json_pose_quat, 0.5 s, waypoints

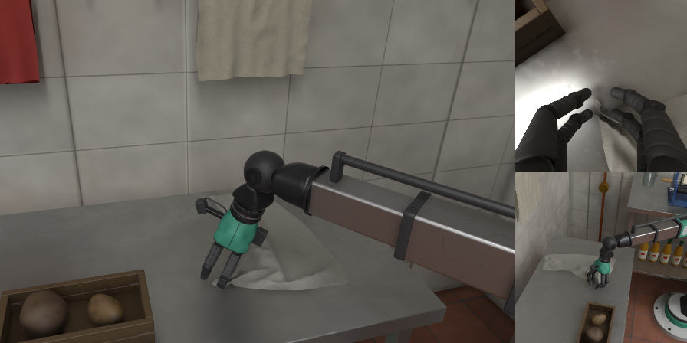R 684 511 748, 17 28 -94, 85 -53 -1, 26, tips 18 -21 147, 18 21 146, -18 22 146, -18 -21 147. Camera -31 702 1350, 84 -31 -46, -32 -95 5
{"arm": {"position": [0.684, 0.511, 0.748], "rotation": [0.083, -0.864, -0.476, -0.144], "gripper": 0.026, "thumb": [0.018, -0.021, 0.147], "index": [0.018, 0.021, 0.146], "middle": [-0.018, 0.022, 0.146], "ring": [-0.018, -0.021, 0.147]}}

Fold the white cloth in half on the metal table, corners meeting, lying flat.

{"arm": {"position": [0.686, 0.513, 0.736], "rotation": [0.024, -0.885, -0.463, -0.042], "gripper": 0.027, "index": [0.018, 0.021, 0.147], "ring": [-0.018, -0.022, 0.147]}}
